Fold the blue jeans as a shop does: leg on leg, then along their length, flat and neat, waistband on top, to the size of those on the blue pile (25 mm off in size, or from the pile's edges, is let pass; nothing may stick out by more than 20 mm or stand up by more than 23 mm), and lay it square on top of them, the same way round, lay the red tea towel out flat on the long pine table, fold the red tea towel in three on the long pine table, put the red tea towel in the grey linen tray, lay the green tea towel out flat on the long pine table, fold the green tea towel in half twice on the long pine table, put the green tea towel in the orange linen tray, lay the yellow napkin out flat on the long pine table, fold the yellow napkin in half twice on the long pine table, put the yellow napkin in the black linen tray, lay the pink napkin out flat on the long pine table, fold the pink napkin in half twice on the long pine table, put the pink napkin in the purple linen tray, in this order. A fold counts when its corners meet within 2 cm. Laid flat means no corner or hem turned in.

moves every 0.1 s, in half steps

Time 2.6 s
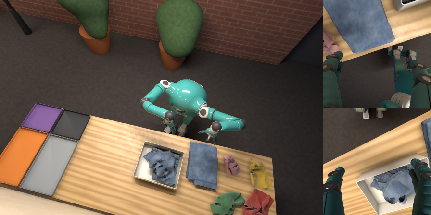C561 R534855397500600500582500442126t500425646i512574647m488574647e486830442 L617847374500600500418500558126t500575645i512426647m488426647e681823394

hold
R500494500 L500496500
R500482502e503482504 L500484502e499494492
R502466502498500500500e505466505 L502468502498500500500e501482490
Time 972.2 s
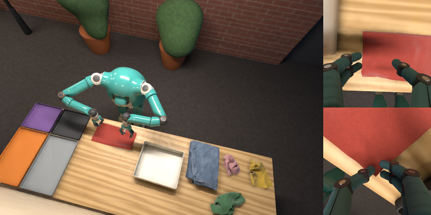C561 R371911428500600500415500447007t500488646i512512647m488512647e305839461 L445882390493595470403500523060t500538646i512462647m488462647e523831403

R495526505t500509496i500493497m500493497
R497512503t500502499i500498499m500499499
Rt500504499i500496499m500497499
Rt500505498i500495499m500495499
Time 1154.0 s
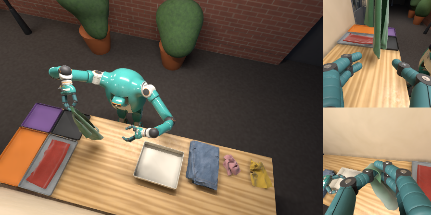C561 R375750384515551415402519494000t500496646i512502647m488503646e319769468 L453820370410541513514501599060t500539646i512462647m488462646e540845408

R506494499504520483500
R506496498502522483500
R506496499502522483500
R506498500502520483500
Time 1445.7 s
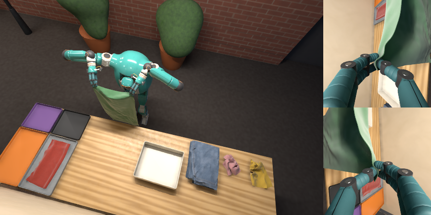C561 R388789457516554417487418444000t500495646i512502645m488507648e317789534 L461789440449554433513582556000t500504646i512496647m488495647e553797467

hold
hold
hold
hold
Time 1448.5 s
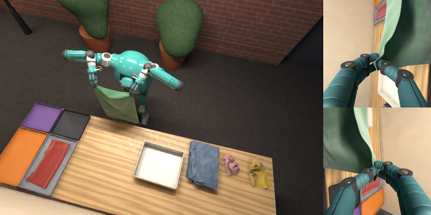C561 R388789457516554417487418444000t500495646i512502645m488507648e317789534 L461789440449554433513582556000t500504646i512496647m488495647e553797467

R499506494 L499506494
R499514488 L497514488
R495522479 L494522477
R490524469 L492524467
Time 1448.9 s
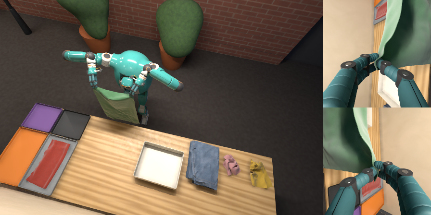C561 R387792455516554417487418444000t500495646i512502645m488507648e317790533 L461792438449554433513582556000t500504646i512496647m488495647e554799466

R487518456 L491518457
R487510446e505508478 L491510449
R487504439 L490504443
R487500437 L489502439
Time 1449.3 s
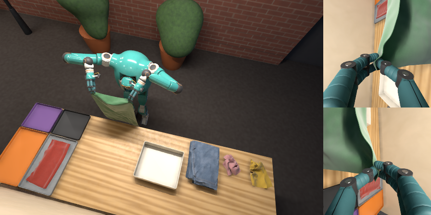C561 R385794444516554417487418444000t500495646i512502645m488507648e317793528 L459794427449554433513582556000t500504646i512496647m488495647e552802464

R487504437 L487506437
R487504439 L485506438
R485506440 L483506438
R485510440 L485508438
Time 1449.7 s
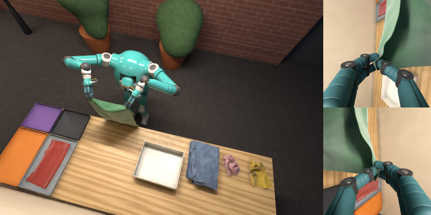C561 R382795430516554418487418444000t500495646i512502645m488507648e320795521 L456796413449554433514582556000t500504646i512496647m488495647e547805460

R483512440 L489510439
R484516442 L489516439
R486518444 L488520443
R487524448 L487524448
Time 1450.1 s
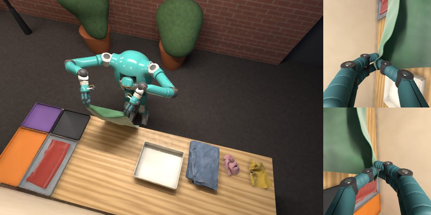C561 R379799417516554418487418444000t500495646i512502645m488507648e322799514 L453799400449555433514582556000t500504646i512496647m488495647e543808457

R488532451 L489530453
R489538457 L489538457
R490546461 L490546461
R488552462 L490552461
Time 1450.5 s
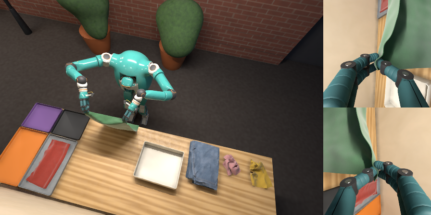C561 R376807407516554418487418444000t500495646i512502645m488507648e324803510 L451807390449554433513582556000t500504646i512496647m488495647e540813455

R491554463 L490554461
R495552462 L489552464
R494548460 L491546463
R492544459 L492544461
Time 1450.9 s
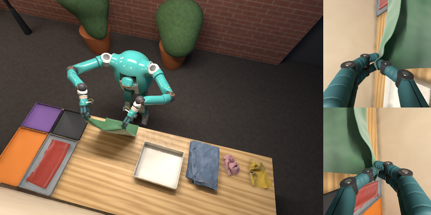C561 R375818399516554418487418444000t500495646i512502645m488507648e325809506 L448818382449554433513582556000t500504646i512496647m488495647e538819453

R488546460498502500500 L490546461498500500500
R488550462 L487550464
R488550462498500500500 L487550466498500500500
R488546462 L491548465
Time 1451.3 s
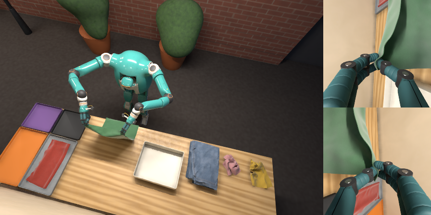C561 R372829390516554417487418445000t500495646i512502645m488507648e328815502 L446828374449554433513582555000t500504646i512496647m488495647e534824452

R490546461498500500500 L493550463
R491548463 L493548463498500500500
R490550461498500500500 L491548463496500501500
R492550461496500501500 L490548461
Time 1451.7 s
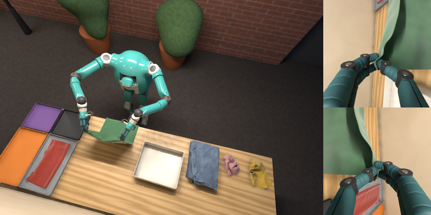C561 R370839382516553417487417445000t500495646i512502645m488507648e331820498 L444839366449553432513583554000t500504646i512496647m488495647e530829451

R492550461 L490550459496498501500
R493544463496500501500 L488548462
R494538468 L491544465496500501500
R496534474496500501500 L493536471
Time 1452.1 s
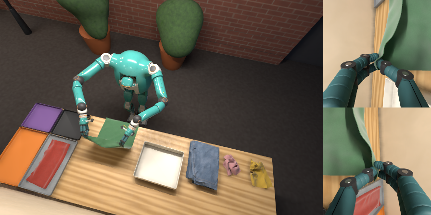C561 R369849374516551415488416447000t500495646i512502645m488507648e336826494 L442849357449551431513584553000t500504646i512496647m488495647e524834450

R497526480 L495526479498500500500
R497518488 L499516486
R499508494 L501508494
hold
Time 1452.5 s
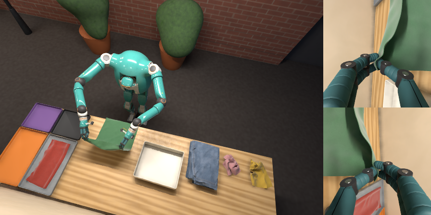C561 R368853371515550415488415448000t500495646i512502645m488507648e338828492 L441854354449550430512585552000t500504646i512496647m488495647e522835449

hold
hold
hold
hold
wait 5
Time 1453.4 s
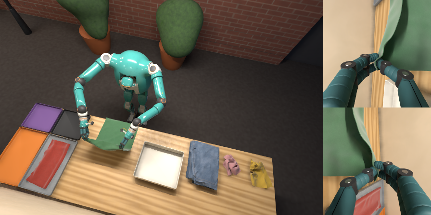C561 R368853371515550415488415448000t500495646i512502645m488507648e338828492 L441854354449550430512585552000t500504646i512496647m488495647e522836449

R500502510 L504502507
R503504520504500499500 L508504515502500500500
R505510530508500498500 L511508526506500499500
R509514537510500498500 L511510536510500498500
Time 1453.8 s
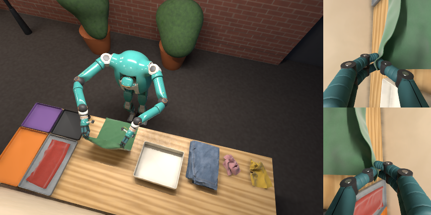C561 R369854375516553417487417445000t500495646i512502645m488507648e336828494 L443855358449552432513583554000t500504646i512496647m488495647e525836450

R511522545512500497500 L513518546512500497500e531510511
R512526550512500497500 L515524552512500497500e534514512
R514530550510500498500 L514530550510500498500e534516514
R513532546506500499500 L513534546508500498500
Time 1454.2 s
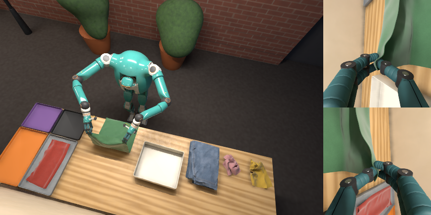C561 R372860386517559421486422439000t500495646i512502645m488507648e330829499 L446861369450558436514578560000t500504646i512496647m488495647e532839453

R511538545506500499500 L512540542506500499500
R509542543506500499500 L510542541506500499500
R510542541506500499500 L511544543
R514544540 L512544542504502499500
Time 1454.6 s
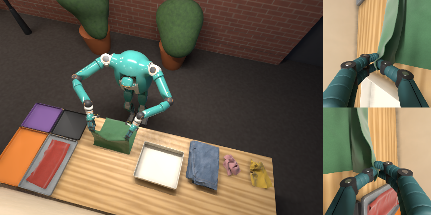C561 R374869395517561423485424437000t500495646i512502645m488507648e326833504 L449870378451561438515576563000t500504646i512496647m488495647e538843456

R514546542504500499500 L512546542506502499500
R515546544506500499500 L512544540506500499500
R512544542506500499500 L512544540506500499500
R512544540506500499500 L514544540
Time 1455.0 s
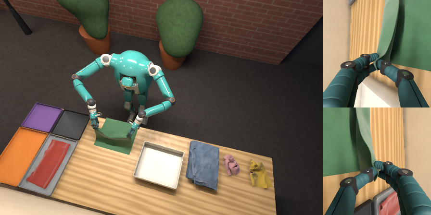C561 R377879405517564425484427434000t500495646i512502645m488507648e324837509 L451880387451564441516573566000t500504646i512496647m488495647e543847460

R512544540 L512544540504500499500
R510544541504498499500 L512542538506500499500
R511544543506500499500 L510542539506500499500
R511542543506500499500 L510542541504500499500
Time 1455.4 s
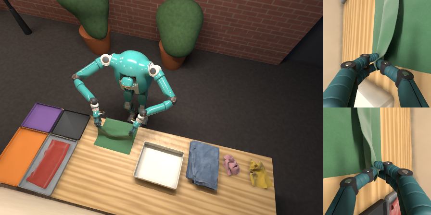C561 R380889414518566427484429431000t500495646i512502645m488507648e322842514 L454889396452566443516571569000t500504646i512496647m488495647e547851465

R513542544 L511544543504500499500
R515540544504500499500 L511542543504500499500
R512540542504500499500 L511542543504500499500
R511540543504500499500 L512542540504500499500
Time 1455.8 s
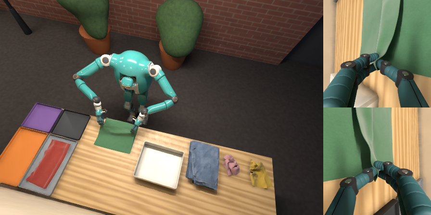C561 R382898423518568429484431430000t500495646i512502645m488507648e321847518 L456898405452568444517569570000t500504646i512496647m488495647e551856470

R511540545504500499500 L512542542504500499500
R513538546504500499500 L511540545504500499500
R514536548504500499500 L511538545
R512534549 L513536544502500500500
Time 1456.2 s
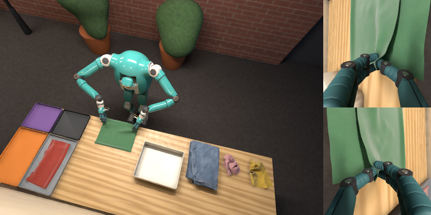C561 R385906434519570431483433428000t500495646i512501645m488507648e320852524 L459907415453570446517567572000t500504646i512496647m488495647e555860475

R509530545 L512530542
R508526539 L512522538e515518529
R505518530 L509514529e512514522
R502510518 L505510519e508508515
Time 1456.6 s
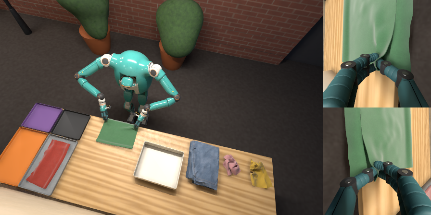C561 R386911441519570431483433428000t500495646i512501645m488507648e319856529 L461911422453570446517567572000t500504646i512496647m488495647e558863481

L502506510e503504505
R500500500 Le500500502
R500502500 L500502500
hold
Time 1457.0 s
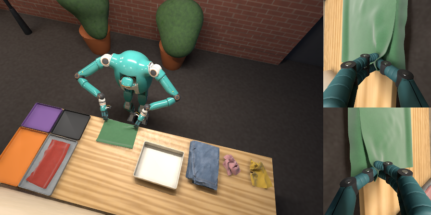C561 R386911442519570431483433428000t500495646i512501645m488507648e319856530 L461912423453570446517567572000t500504646i512496647m488495647e558864482

hold
hold
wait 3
R498494492 L498494492
R495488481 L498486484
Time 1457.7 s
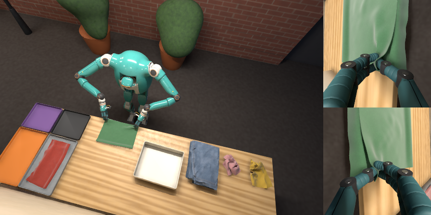C561 R386910441519570431483433428000t500495646i512501645m488507648e319856530 L461911422453570446517567572000t500504646i512496647m488495647e558864481

R492478469 L496478474
R490470461498500500500 L493470465498500500500
R488458451 L489456455
R486448444498500500500 L487448448498500500500
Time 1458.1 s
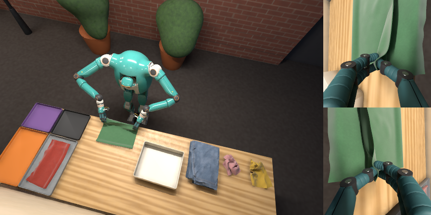C561 R384903431519569430483432429000t500495646i512501645m488507648e320852525 L459903414452569445517568571000t500504646i512496647m488495647e556860476

R483444440498500500500 L489446445496500501500
R484448442496500501500 L490446445
R485448446 L490446445496500501500
R487448446496500501500e505464470 L490446443496500501500
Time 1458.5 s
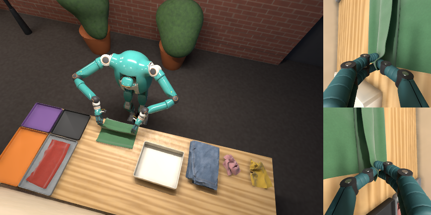C561 R381891419518567429484430430000t500495646i512501645m488507648e321844517 L457891402452567444516570570000t500504646i512496647m488495647e552853469

R488446443494500501500 L486448444496500501500
R488444443494500501500 L485448446494500501500
R488442443494500501500 L483448449494500501500
R489442445 L483444449494500501500
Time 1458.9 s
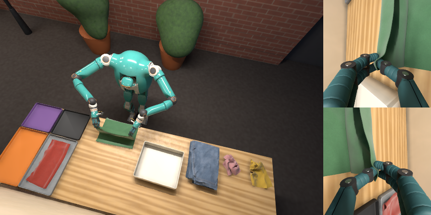C561 R378879406518565426485427433000t500495646i512501645m488507648e323837511 L453880390451565441516572567000t500504646i512496647m488495647e547847463

R489440449494500501500 L484440452494500501500
R490436453494500501500 L487436456494500501500
R491432457492500500500 L490432459492500502500
R492430461492500500500 L493432463492500502500
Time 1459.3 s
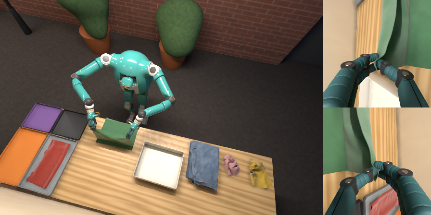C561 R376865396518561423485424437000t500495646i512501645m488507648e326831505 L451866380451561438515576563000t500504646i512496647m488495647e542841458

R493440471492500502500 L494440467492500502500
R494448477492500502500 L495446470492500502500
R494464485 L497462480
R496476491498502500500 L499474488496500501500
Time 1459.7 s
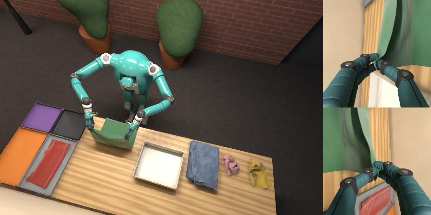C561 R375855392517558421486422440000t500495646i512501645m488507648e327826503 L450856374450558436514578560000t500504646i512496647m488495647e539836455

R497488495 L501488496
R500496498498500500500
L500498500
hold
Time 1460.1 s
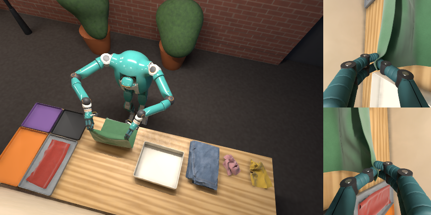C561 R375854391517558420486421440000t500495646i512501645m488507648e327826502 L450854374450558435514579560000t500504646i512496647m488495647e539835455

hold
hold
hold
hold
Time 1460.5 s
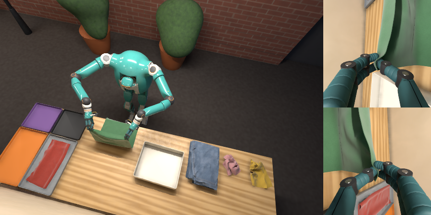C561 R375854391517557420486421440000t500495646i512501645m488507648e327826502 L450854374450558435514579560000t500504646i512496647m488495647e539835455

hold
hold
hold
hold
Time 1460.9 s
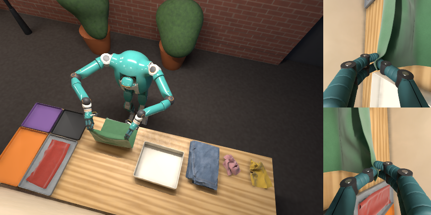C561 R375854391517558420486421440000t500495646i512501645m488507648e327826503 L450854374450558435514579560000t500504646i512496647m488495647e539835455

R501504506 L501506506502500500500
R503512512502500500500 L503512512
R505522519 L505520519502500500500
R507530527504500499500 L507526527502500500500e515518511
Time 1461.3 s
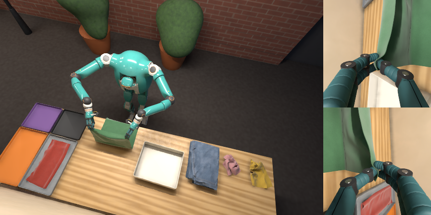C561 R375857394517558421485422439000t500495646i512501645m488507648e326827504 L451858377450559436514578561000t500504646i512496647m488495647e540836456

R507536535504500499500 L511534534504500499500e520522516
R508536539504500499500 L512538540504500499500
R508538541504500499500 L512540542504500499500
R510542541506500499500 L511542543506500499500
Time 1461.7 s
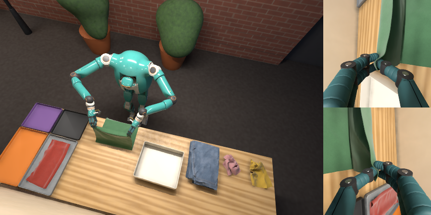C561 R377866403517561422485424437000t500495646i512501645m488507648e323830508 L453866386451561438515576563000t500504646i512496647m488495647e545841460

R508542541506500499500 L511542543506500499500
R506538542504500499500 L512540540504500499500
R509538543504500499500 L510542539504500499500
R509540545506498499500 L508542539506502499500
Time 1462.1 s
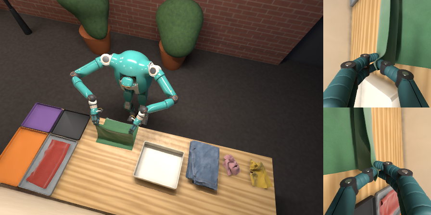C561 R379874412518563424484426435000t500495646i512501645m488507648e321834513 L455875395451563440515574566000t500504646i512496647m488495647e550845464

R509542543 L508540541
R508544541504500499500 L509540543504500499500
R512546542506500499500 L509540543506500499500
R512544542506500501500 L510540541
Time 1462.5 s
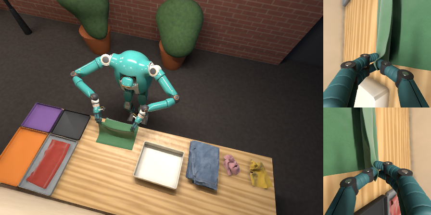C561 R381884422519566427484429432000t500495646i512501645m488507648e319838518 L457884404451566443516571568000t500504646i512496647m488495647e554848468

R512546542 L512542538504500499500
R512546542504500499500 L510544541504500499500
R512542540 L508542541504500499500
R510540541504500499500 L506542542504500499500
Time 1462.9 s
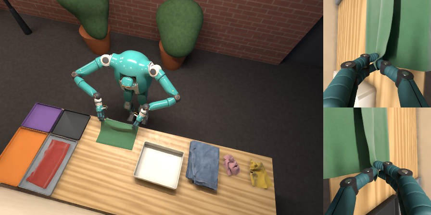C561 R383893431519567428484430430000t500495646i512501645m488507648e318844522 L459893413452568444517569570000t500504646i512496647m488495647e557852473

R510540541504500499500 L508544541504500499500
R512540538504500499500 L508544541504500499500
R512542538504500499500 L508542539504500499500
R510544539504500499500 L507540535504500499500
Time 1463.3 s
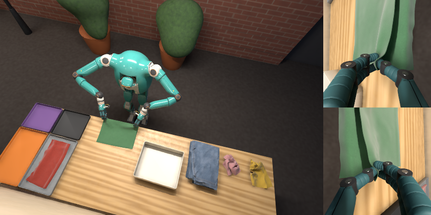C561 R386902440519569430483433428000t500495646i512501645m488507648e318849527 L461902422452570446517567572000t500504646i512496647m488495647e559857478

R508542533 L508538533
R507536527 L508534531
R505524521 L508526523
R503514514 L505516513
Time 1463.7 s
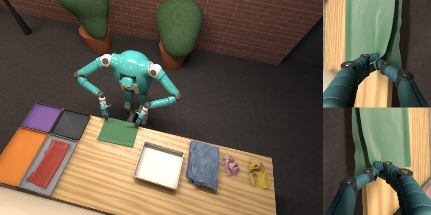C561 R387909445519570431483433428000t500495646i512501645m488507648e318854531 L463909428452570447517567572000t500504646i512496647m488495647e561861482

R501506506 L501508506
hold
hold
hold
L502500500
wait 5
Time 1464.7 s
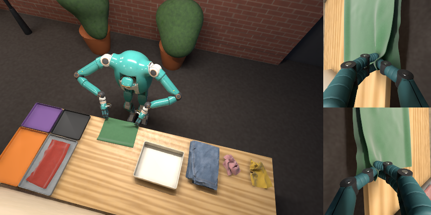C561 R387909445519570431483433428000t500495646i512501645m488507648e318855531 L463909428452570447517567572000t500504646i512496647m488495647e561861483

R499492494 L499494494
R496484484 L496486484
R493478471498500500500 L495476470498500500500
R490472461 L492468459
